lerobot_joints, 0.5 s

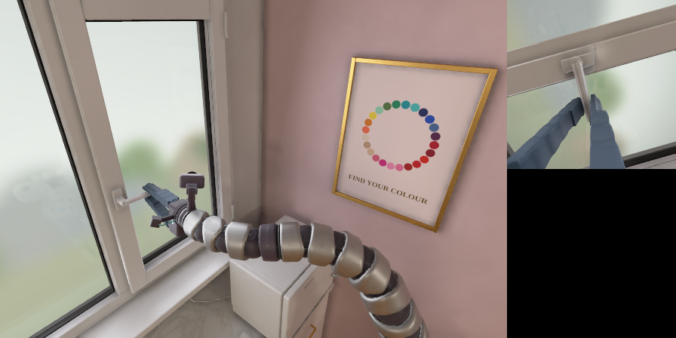R joints -40 10 8 17 58 -12 24, 819 247 1622, 100 -2 7, -7 -10 99, 17. Torso joints 333. Camera 58 635 2105, 57 -68 -46, -76 -65 0
{"j1.pos": -40.2, "j2.pos": 9.6, "j3.pos": 8.1, "j4.pos": 17.1, "j5.pos": 58.3, "j6.pos": -12.3, "j7.pos": 24.4, "grip.pos": 14, "t1.pos": 333.3}

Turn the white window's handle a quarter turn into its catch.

{"j1.pos": -45.5, "j2.pos": 10.1, "j3.pos": 11.6, "j4.pos": 17.5, "j5.pos": 52.2, "j6.pos": -13.9, "j7.pos": 50.0, "grip.pos": 0, "t1.pos": 332.6}
